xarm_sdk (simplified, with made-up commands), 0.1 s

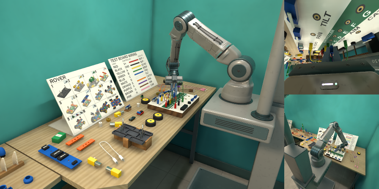R 426 -66 77, -35 60 -72, -87 -49 1, 11. Base. Camera -73 1168 609, 47 -80 -38, -85 -52 2
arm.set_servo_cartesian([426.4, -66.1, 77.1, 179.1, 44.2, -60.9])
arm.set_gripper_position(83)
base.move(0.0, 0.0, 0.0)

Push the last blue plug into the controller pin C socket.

arm.set_servo_cartesian([426.9, -66.5, 71.2, 179.3, 44.1, -60.9])
arm.set_gripper_position(2)
